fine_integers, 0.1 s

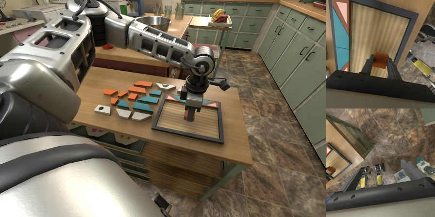R 479 -237 314, 0 0 -100, 0 -100 0, 110. L 421 174 70, 0 0 -100, -91 -42 0, 36. Base. Head 39 46. Camera 103 50 436, 54 44 -72, 63 -78 0
47911,-23668,31390,-31414,-2,3,11000,42119,17419,7029,26497,-16853,88,3624,0,0,0,6787,8012

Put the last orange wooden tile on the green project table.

47902,-23656,31398,-31416,-3,0,11000,42024,20245,9042,26491,-16843,47,2723,3,-2,-1,6757,8005
